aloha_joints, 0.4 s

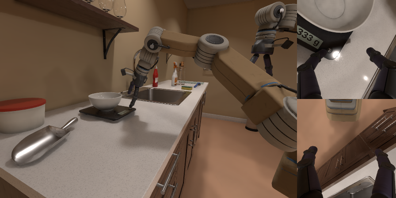R joints 168 -18 -129 59 26 96 168, 279 55 1095, 0 0 -100, 0 100 0, 126, tips 0 -74 146, 0 74 147. L joints 132 -1 103 61 70 22 20, 559 516 977, 42 24 -87, 91 -12 41, 90, tips 0 53 146, 0 -53 147. Torso joints 312. Camera -121 669 1137, 91 -34 -23, -34 -94 3
[2.304, -0.025, 1.804, 1.062, 1.226, 0.382, 0.342, 0.71, 0.000, 0.053, 0.146, 0.000, -0.053, 0.147, 2.936, -0.315, -2.259, 1.033, 0.448, 1.684, 2.938, 1.00, 0.000, -0.074, 0.146, 0.000, 0.074, 0.147, 0.312]

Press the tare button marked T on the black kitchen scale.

[2.295, -0.013, 1.819, 1.030, 1.217, 0.392, 0.360, 0.71, 0.000, 0.053, 0.146, 0.000, -0.053, 0.147, 2.936, -0.315, -2.259, 1.032, 0.448, 1.684, 2.938, 1.00, 0.000, -0.074, 0.146, 0.000, 0.074, 0.147, 0.312]
